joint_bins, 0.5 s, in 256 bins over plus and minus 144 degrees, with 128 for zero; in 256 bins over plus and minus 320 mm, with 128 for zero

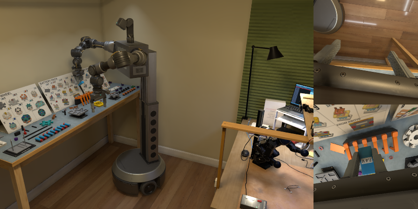R joints 101 54 -115 116 -73 -1 23, 451 -369 202, 0 0 -100, -79 -61 0, 29. L joints 107 52 -124 116 -67 1 93, 451 370 202, 0 0 -100, 85 53 0, 110. Torso joints 885. Base. Camera 844 2098 900, -42 -83 -36, -90 45 0

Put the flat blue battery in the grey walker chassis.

127 125 128 128 128 127 126 0 128 128 128 128 128 128 128 255 128 128 128 128
